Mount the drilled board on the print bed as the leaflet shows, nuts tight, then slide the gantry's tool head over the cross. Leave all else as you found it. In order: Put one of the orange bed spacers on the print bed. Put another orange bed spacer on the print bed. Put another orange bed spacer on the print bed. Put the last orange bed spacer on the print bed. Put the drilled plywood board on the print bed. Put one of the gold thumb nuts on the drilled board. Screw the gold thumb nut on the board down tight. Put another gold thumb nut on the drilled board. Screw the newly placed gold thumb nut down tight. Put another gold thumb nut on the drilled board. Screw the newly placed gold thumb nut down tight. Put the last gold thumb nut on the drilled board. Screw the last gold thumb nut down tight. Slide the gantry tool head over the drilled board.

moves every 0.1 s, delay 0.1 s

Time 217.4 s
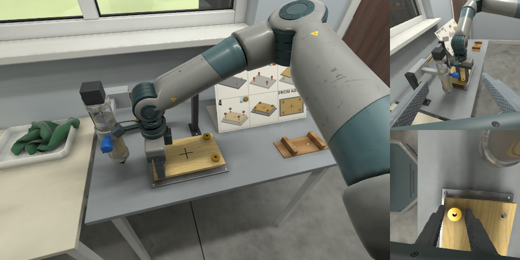C544 R472632339500600501482499598041e550532353 L405547297571544555562500421110e339587216 E486544

hold
R501499499500487500500
R501499499500465500500e498502500
R501499499500445500500
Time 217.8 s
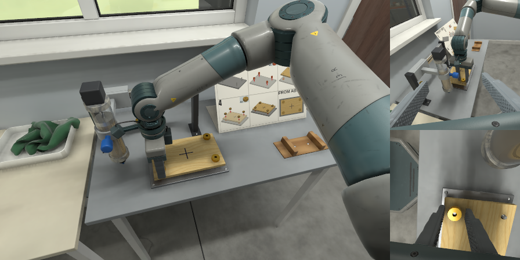C544 R472632339500600501475499597041e550532353 L406547297571544555562500421110e339587216 E486544

R501499499500434500500
R501495499500443500500
R501487500501464500500
R501476501501486502500e505485497
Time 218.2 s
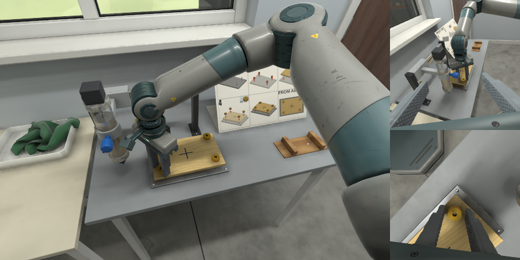C544 R472631339500600500420500560041e551534353 L406547297571544555562500421110e339587216 E486544

R501467503501502505500e515479496
R502464505501510509500e526481496
R502467508501515513500
R502471510501517515500
